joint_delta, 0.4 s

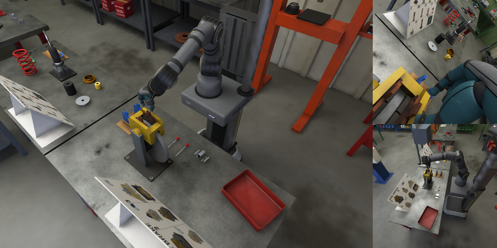R joints -33 20 -24 83 -29 87 104, 483 2 333, 0 0 -100, -1 -100 0, 20, tips 13 17 105, 13 62 105, 5 37 62. Torso joints 530. Base. Camera 904 569 987, -51 -44 -74, -65 76 0

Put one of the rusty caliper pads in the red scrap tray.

R498511502543502458533501t500500500i500500500m500501500
